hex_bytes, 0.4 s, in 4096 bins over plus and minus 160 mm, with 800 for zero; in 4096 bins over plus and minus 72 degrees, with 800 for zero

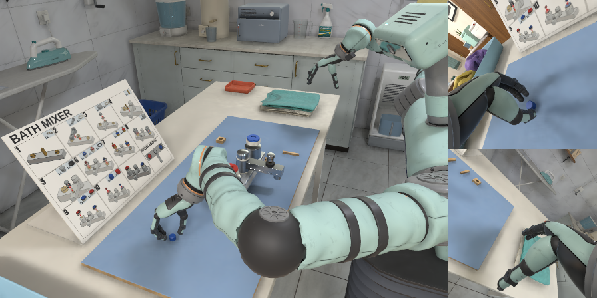R 342 398 1144, 0 100 0, -82 0 57, 81, tips 13 -10 103, 20 89 104, 6 90 105. L -136 553 578, 0 100 0, 96 0 28, 25, tips 13 -21 104, 20 -58 105, 5 -58 105. Base. Camera 587, -1 50 87, 100 3 0

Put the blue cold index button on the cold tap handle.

80080080080080080000080080080080080080080080080080180584C800800800C1D8027E37FA7FD8158077FF80D806800800800
